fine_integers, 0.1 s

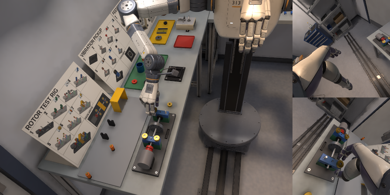R 536 -347 95, 0 1 -100, 100 -9 0, 40, tips 14 19 124, 23 74 125, 6 74 126, -10 41 61, -22 40 57. L 508 -7 487, 0 0 -100, -100 0 0, 96, tips 15 12 123, 21 -106 124, 4 -106 125, -13 -107 122, -28 -104 102. Base. Camera 1190 -36 948, -61 -32 -73, -30 94 -16
53612,-34744,9540,-23145,-21220,-128,4024,1402,1884,12409,2349,7431,12533,559,7384,12573,-1023,4071,6119,-2159,3951,5656,50767,-679,48690,22213,-22214,0,9600,1502,1198,12309,2112,-10565,12424,398,-10619,12530,-1256,-10691,12154,-2816,-10436,10223,0,0,0

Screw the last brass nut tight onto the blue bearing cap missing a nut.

53612,-34761,9544,-23140,-21222,-126,3946,1441,1945,12411,2342,7419,12534,568,7433,12567,-980,3902,6365,-2112,3905,5943,50774,-687,48688,22210,-22216,-7,9600,1502,1196,12309,2111,-10564,12424,398,-10617,12531,-1256,-10692,12153,-2815,-10435,10223,18,0,0
